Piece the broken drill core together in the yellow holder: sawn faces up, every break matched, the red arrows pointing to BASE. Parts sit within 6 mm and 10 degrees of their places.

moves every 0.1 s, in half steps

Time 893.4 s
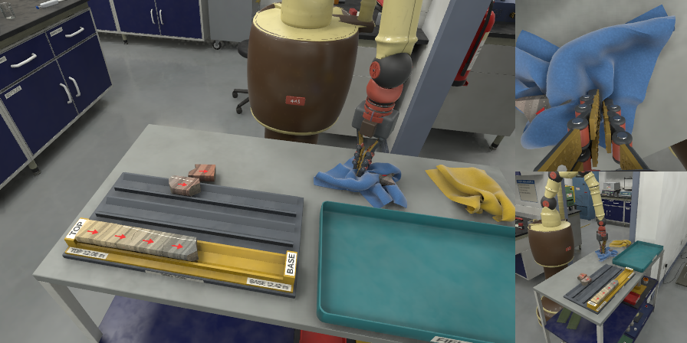C542 R574640412501600500420500559003e563471443

R496500505503500505500
R496498505508500509500
R496498505513500516500
R495496506516500521500
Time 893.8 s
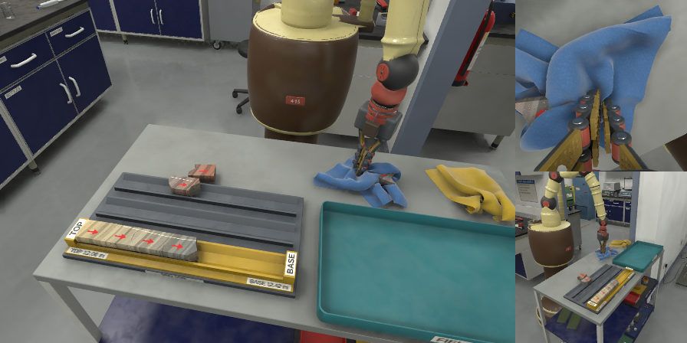C542 R574640412495600505420493559002e566472442

R495494506518500528500
R495492506522500531500
R495494503522500531500
R495494503522500531500
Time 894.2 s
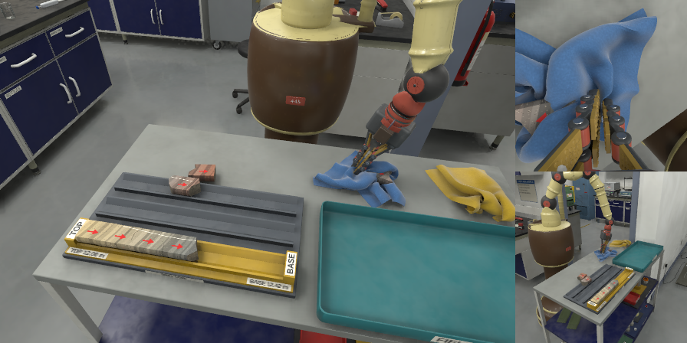C542 R573639413478596517423472557002e573477439

R493494505522500531500
R495494506522500531500
R492496506523500532500
R491498508523500532500
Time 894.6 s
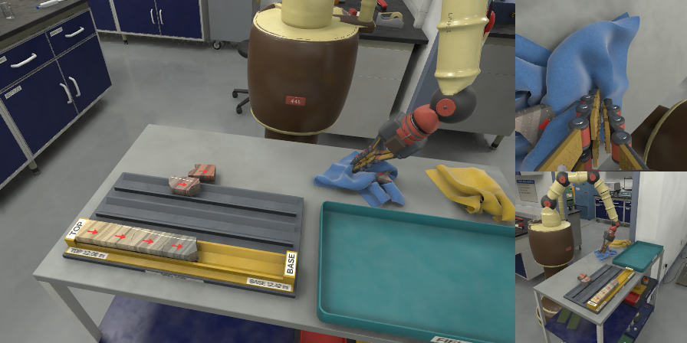C542 R572638413456584533433445550002e581487434

R490500510522500531500
R488500511522500531500
R486500511523500529500
R484500513521498528500
